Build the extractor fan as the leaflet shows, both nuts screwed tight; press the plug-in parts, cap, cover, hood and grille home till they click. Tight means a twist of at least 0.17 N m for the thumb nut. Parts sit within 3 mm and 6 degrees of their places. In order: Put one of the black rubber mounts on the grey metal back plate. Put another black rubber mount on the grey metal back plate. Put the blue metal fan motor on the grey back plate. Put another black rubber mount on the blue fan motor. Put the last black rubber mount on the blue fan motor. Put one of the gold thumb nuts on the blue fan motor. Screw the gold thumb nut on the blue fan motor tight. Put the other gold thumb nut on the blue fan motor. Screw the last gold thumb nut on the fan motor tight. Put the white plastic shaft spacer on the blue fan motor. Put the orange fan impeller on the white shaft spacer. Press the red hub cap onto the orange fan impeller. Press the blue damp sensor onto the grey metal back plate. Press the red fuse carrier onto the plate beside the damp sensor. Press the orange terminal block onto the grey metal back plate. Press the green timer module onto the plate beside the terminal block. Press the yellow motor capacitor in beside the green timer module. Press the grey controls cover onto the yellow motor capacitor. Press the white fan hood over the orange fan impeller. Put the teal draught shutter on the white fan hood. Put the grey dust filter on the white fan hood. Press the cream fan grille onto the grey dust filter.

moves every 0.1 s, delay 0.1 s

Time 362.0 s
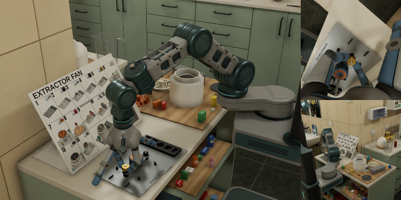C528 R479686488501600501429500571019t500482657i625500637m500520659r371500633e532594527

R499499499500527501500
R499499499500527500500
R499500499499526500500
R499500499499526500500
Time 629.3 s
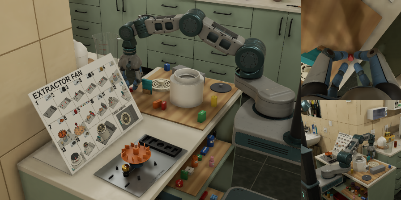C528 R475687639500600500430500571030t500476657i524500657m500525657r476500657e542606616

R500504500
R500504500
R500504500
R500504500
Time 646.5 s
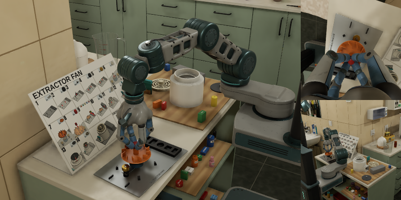C528 R487671499500600500453500588010t500486656i515500656m500515656r486500656e541596546

Ri475497484m501477486r524497485
R500503500i475497484m501477486r524497485
Ri475497484r524497485
R500504500i475497484m501477486r524497485
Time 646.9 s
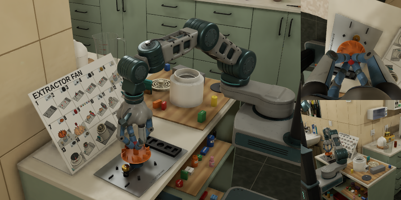C528 R487671499500600500453500588010t500486656i515500656m500515656r486500656e541596546

Ri475497484m501477486r525497485
R499503501i475497484r524497485
R500502502i475497484r524497485
R501503501i475497484r525497485
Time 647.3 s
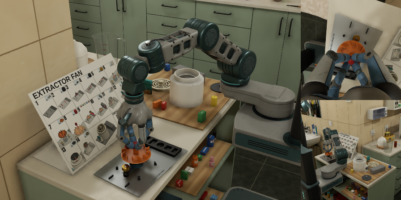C528 R487671499500600500453500588010t500486656i515500656m500515656r486500656e541596546

Ri475497484r525497485
R500504501i475497484r525497485
Ri475497484r525497484
R500504501i475497484r525497484
R501503502i475497484r525497484
Ri475497485r525497485
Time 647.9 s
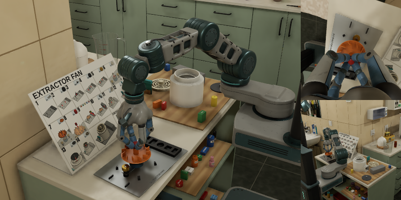C528 R487671499500600500453500588010t500486656i515500656m500515656r486500656e541596546

R502503502i475497484r525497484
R502501501i475497484m501478487r525497485
Ri475497484r524497485
R503502501i474497484r524497485
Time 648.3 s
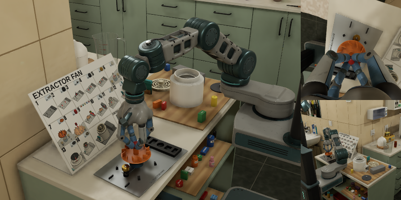C528 R487671499500600499453500588011t500486656i516500656m500515656r486500656e541595547

R503500500i474497484r524497485
R502501500i474497484r524497485
R501503500i474497484r524497485
R501504500i474497484r524497485
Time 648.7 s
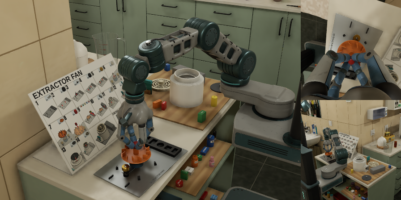C528 R487671499500600500453500588011t500486656i516500656m500515656r486500656e541595546

Ri474497484r524497485
R500505500i474497484m501478487r524497485
R501505500i474497484m501478487r524497485
R501503499i474497484m501478487r524497485
R501502498i474497484m501478487r524497485
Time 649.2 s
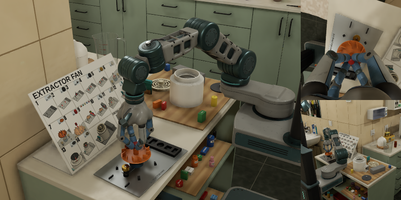C528 R487671499500600500453500588011t500486656i516500656m500515656r486500656e541595546

Ri474497484m501477487r524497485
R501503499i474497484m501477487r524497485
R500504499i474497483m501477486r524497484
R500500500i474497483m501477486r524497484
